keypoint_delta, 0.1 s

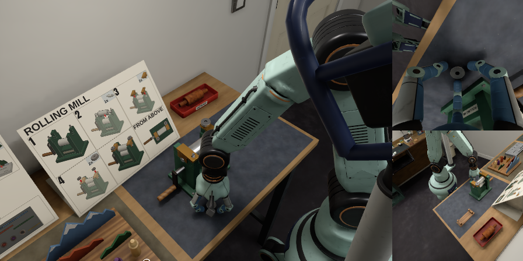R 45 805 459, 0 100 0, -81 0 58, 44, tips 0 -30 146, 26 15 147, -26 15 146. Base. Camera 820, 0 73 69, 100 0 0

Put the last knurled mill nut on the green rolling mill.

R500500500496500503503499498t500503500i498499500m501499500 B500500500
